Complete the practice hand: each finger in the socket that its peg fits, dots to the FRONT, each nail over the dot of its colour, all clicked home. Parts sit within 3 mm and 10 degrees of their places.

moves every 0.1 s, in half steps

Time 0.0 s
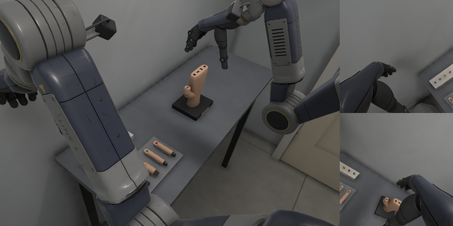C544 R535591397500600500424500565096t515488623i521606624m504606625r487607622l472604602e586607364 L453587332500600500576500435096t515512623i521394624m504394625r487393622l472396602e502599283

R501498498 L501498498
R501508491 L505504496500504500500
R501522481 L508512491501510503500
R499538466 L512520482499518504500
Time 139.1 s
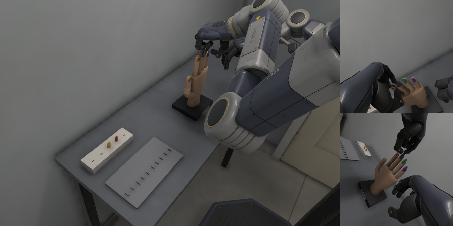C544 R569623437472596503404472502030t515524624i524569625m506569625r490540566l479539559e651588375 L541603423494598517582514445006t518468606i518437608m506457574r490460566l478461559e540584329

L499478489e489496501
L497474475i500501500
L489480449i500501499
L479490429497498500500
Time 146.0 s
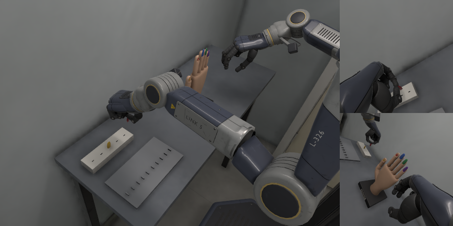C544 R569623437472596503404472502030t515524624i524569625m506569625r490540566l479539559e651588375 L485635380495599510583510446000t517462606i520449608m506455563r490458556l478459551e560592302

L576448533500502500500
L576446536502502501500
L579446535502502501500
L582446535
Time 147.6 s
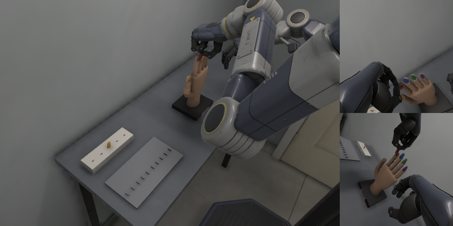C544 R569623437472596503404472502030t515524624i524569625m506569625r490540566l479539559e651588375 L535603419492599513580514442000t517461606i520449608m506455563r490457556l478459551e539585326

L494508508
hold
hold
hold
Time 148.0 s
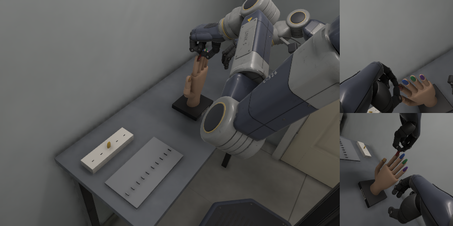C544 R569623437472596503404472502030t515524624i524569625m506569625r490540566l479539559e651588375 L535604420492599513580514442000t517461606i520449608m506455563r490457556l478459551e539584326

L496502499504508501500
L493506500507514500500
L496508499506510499500
L498508499
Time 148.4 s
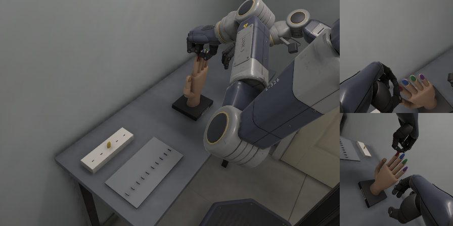C544 R569623437472596503404472502030t515524624i524569625m506569625r490540566l479539559e651588375 L534606420493598517576516437000t517462606i520449608m506455563r490457556l478459551e540586322

L501506498501494498500
L501504498501488498500
L501504498500486500500
L502502497502488501500
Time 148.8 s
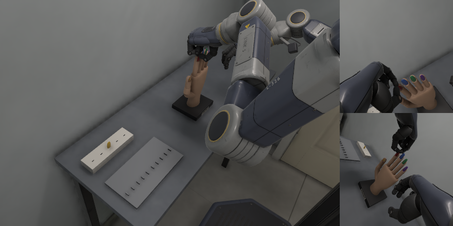C544 R569623437472596503404472502030t515524624i524569625m506569625r490540566l479539559e651588375 L534606420492598517581516444000t517462606i520449608m506455563r490457556l478459551e541586323

L502500497503492500500
hold
hold
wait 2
Lt501498499i500502499
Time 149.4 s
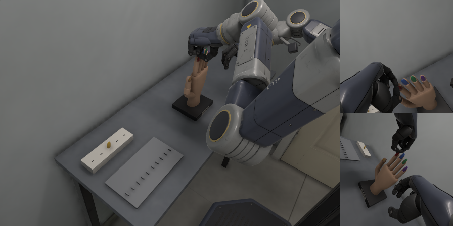C544 R569623437472596503404472502030t515524624i524569625m506569625r490540566l479539559e651588375 L534607420492598518582516446000t517462606i520449608m506455563r490457556l478459551e541586324

Lt500500499i500501500
L501498498t500502500i500499500
Lt500503500i500497500
Lt500504501i500495500
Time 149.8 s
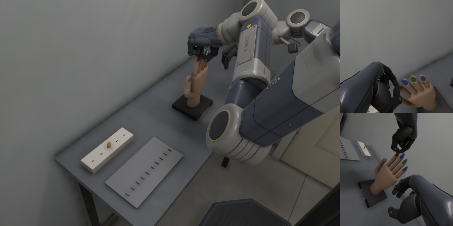C544 R569623437472596503404472502030t515524624i524569625m506569625r490540566l479539559e651588375 L534606420492598518582516446000t517464606i519447608m506455563r490457556l478459551e541586324

L500494500t500507502i499489500m500501503r500501502l500501502
L500488500t501504500i499491500m500500506r500503503l500501504
L502482497i499495500m500500506r500501505l500501503
L509482495t500500499i499499500m500500506r500501503l501501505
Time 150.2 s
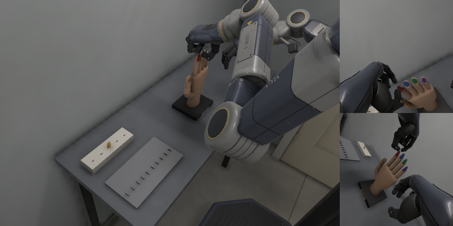C544 R569623437472596503404472502030t515524624i524569625m506569625r490540566l479539559e651588375 L534604420492598518583516446007t518469606i518437608m506456569r490459560l478460555e540586324

L513486493m500501505r500500502
L517494491m500501504r500500502l501501504
L519498489m500500502r500500502l500500502
L513500493m500500501r500500502
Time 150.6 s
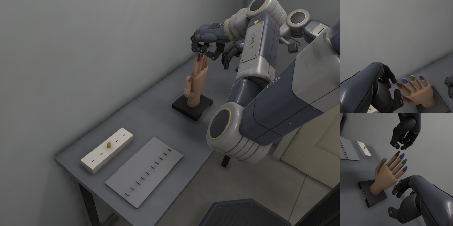C544 R569623437472596503404472502030t515524624i524569625m506569625r490540566l479539559e651588375 L537603418492598518582517446006t517469606i518437608m506457573r490459563l479461559e542586324

L505500496498500499500r500500502e492496504
Lm500500501r500500502
Lr500500502
hold
Lr500501501
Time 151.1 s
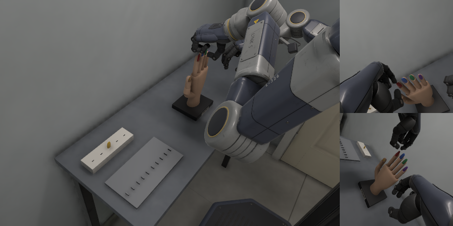C544 R569623437472596503404472502030t515524624i524569625m506569625r490540566l479539559e651588375 L538603418493598517583516446006t517469606i518437608m506457574r490459565l479461559e541586325

hold
L501500496
hold
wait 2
L500504500
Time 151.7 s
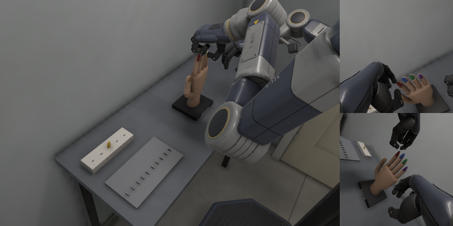C544 R569623437472596503404472502030t515524624i524569625m506569625r490540566l479539559e651588375 L537603418493598517583516446006t517469606i518437608m506457574r490460566l479461559e541586324

L499508502500500503500
L498510499
L501508498
L501508498
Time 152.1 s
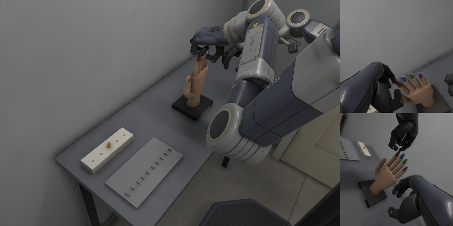C544 R569623437472596503404472502030t515524624i524569625m506569625r490540566l479539559e651588375 L537605418492598517582517446006t517469606i518437608m506457574r490460566l479461559e541586324

L502510497
hold
hold
hold
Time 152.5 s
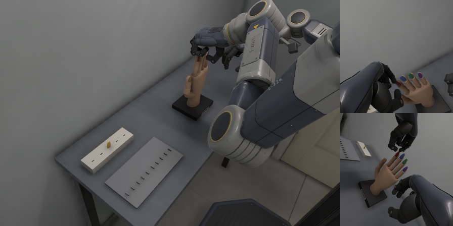C544 R569623437472596503404472502030t515524624i524569625m506569625r490540566l479539559e651588375 L537605418491598518582517446006t517469606i518438607m506457574r490460566l479461559e542586323

L501504498
L501496498i499499502
L500488497
L499478489
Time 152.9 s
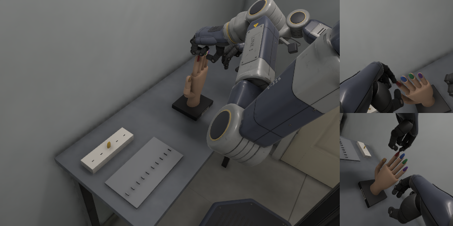C544 R569623437472596503404472502030t515524624i524569625m506569625r490540566l479539559e651588375 L537604418492598517582517446007t517469606i518437608m506457574r490460566l479461559e541586324

L497472478500500497500
L491482450i500501499
L479494426e548524428
L460512424500500497500e572528419
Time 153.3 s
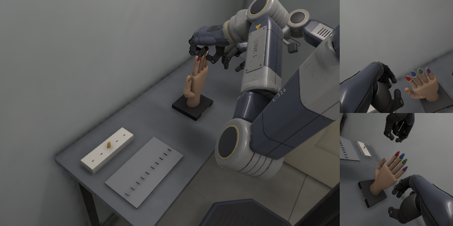C544 R569623437472596503404472502030t515524624i524569625m506569625r490540566l479539559e651588375 L534601408493598517583515446006t517469606i518437608m506457574r490460566l479461559e547589315

L442528435e612526437
L429540448500498497500e633520468
L423546456e615508498
L422546457498500499500e578500510
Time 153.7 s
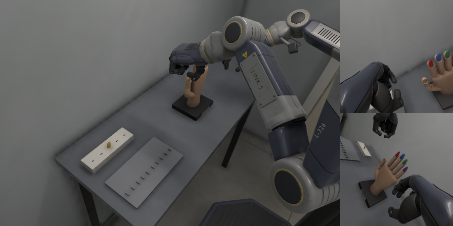C544 R569623437472596503404472502030t515524624i524569625m506569625r490540566l479539559e651589375 L520609396496598517583513446006t517469606i518437608m506457574r490460566l479461559e572593307

L421544455498500499500
L420546453
L418548452498498499500
L419546455500498497500
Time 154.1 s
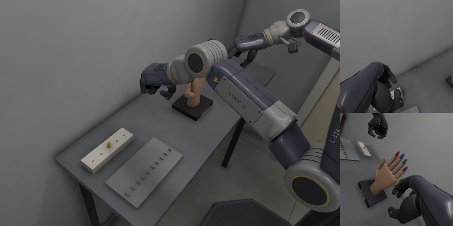C544 R569623437472596503404472502030t515524624i524569625m506569625r490540566l479539559e651588375 L504618388497599516583511446006t517469606i518437608m506457574r490460566l479461559e575593308

L420544456
L423542456
L424542454500498497500
L424544454
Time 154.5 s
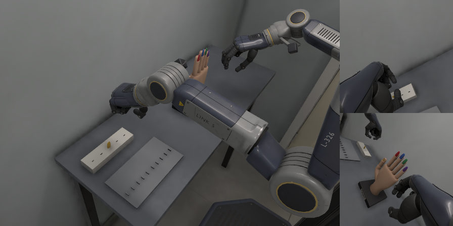C544 R569623437472596503404472502030t515524624i524569625m506569625r490540566l479539559e651588375 L484630377499599515584509447006t517469606i518437608m506457574r490460566l479461559e566593305

L427544457
L441548465500500500500
L458550475
L478544486500500500500
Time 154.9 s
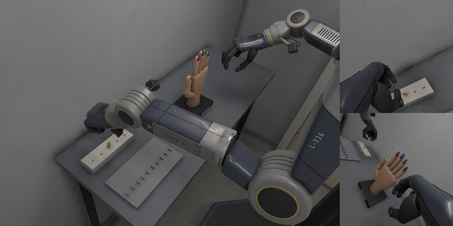C544 R569623437472596503404472502030t515524624i524569625m506569625r490540566l479539559e651588375 L471639370500599515584508447006t517469606i518437608m506457574r490460566l479461559e556591302

L493534492
L501518498
L503504500
hold
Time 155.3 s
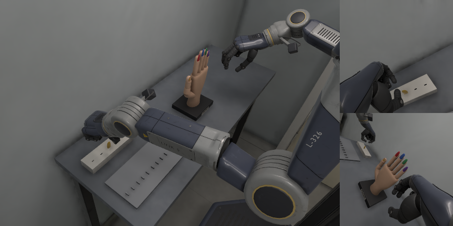C544 R569623437472596503404472502030t515524624i524569625m506569625r490540566l479539559e651588375 L469646368500599515584508447006t517469606i518437608m506457574r490460566l479461559e555591302

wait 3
L502498501
hold
hold
L503498500
hold
hold
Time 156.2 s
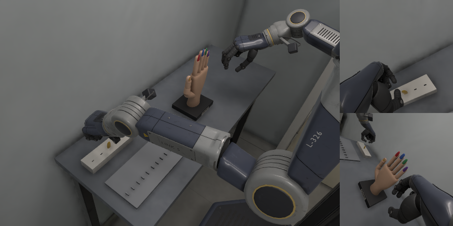C544 R569623437472596503404472502030t515524624i524569625m506569625r490540566l479539559e651588375 L469645368500599515584508447006t517469606i518437608m506457574r490460566l479461559e555591302

L502514501e491498495
L500530503e488496496
L500534500500498500500e490498500
L500532500
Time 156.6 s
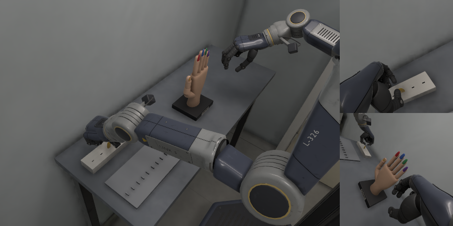C544 R569623437472596503404472502030t515524624i524569625m506569625r490540566l479539559e651588375 L469652369501599515585508447006t517469606i518437608m506457574r490460566l479461559e553590301

L500528500
L501522498
L501512498
hold
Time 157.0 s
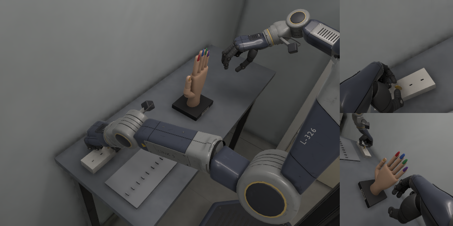C544 R569623437472596503404472502030t515524624i524569625m506569625r490540566l479539559e651588375 L469656369500599515585508447006t517469606i518437608m506457574r490460566l479461559e552590302

hold
L503496500t500496500i500504500
L504496501i500505500
Lt500496500
L503498500i500505500
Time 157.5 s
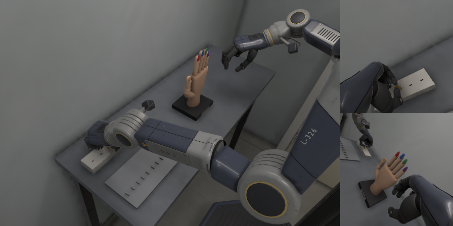C544 R569623437472596503404472502030t515524624i524569625m506569625r490540566l479539559e651588375 L469656369500599515585508447001t517465606i518441608m506457574r490460566l479461559e552590302

Li500505500
Lt500499500i501505500
Lt500498500i501505499
Lt500497500
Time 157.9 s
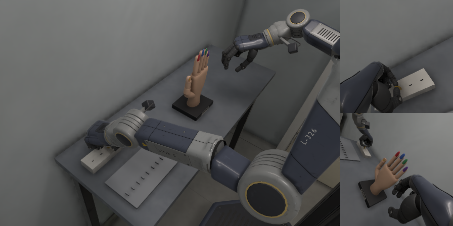C544 R569623437472596503404472502030t515524624i524569625m506569625r490540566l479539559e651588375 L469656369500599515585508447000t517463606i519447608m506457574r490460566l479461559e552590302

Lt500497500i500502500
L503496500t500500499i500501499
L503488500t501498498i501503498m500500498r500499498l500500499
L501478498t501497497i501505497m500500497r500500497l501500497
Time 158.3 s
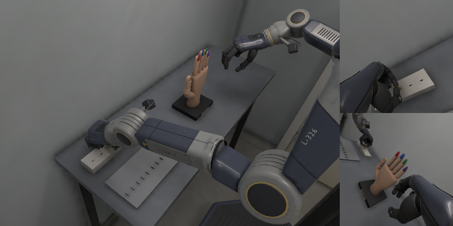C544 R569623437472596503404472502030t515524624i524569625m506569625r490540566l479539559e651588375 L469655369500599515585508447000t517462606i519448607m506457574r490460565l479461559e553590302

L501474498m500500497
L503476500t500496498m500500497r500500497l501499497
L503486500m500500497r500500497
Lt500495498m500500497l500500498
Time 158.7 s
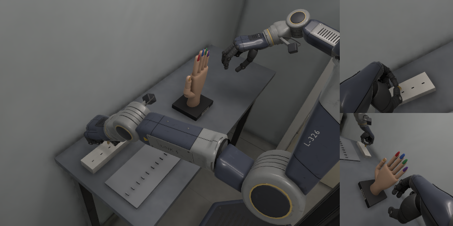C544 R569623437472596503404472502030t515524624i524569625m506569625r490540566l479539559e651588375 L470650369500599515585508447000t518463606i519449607m506457570r491460561l479460555e554591302

Lm500500497r500500497l500500498
hold
L503494500m500500497r499499497l500499498
L504480501
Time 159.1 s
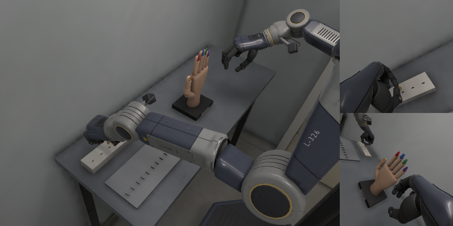C544 R569623437472596503404472502030t515524624i524569625m506569625r490540566l479539559e651588375 L470650369500599515585508447000t518462606i519449607m507457567r491460559l479460553e554591302

L510464503500502500500m500500497l500499498
L530452513502504501500
L554446524m500499498r500499499l500499499
L573452533503502502500
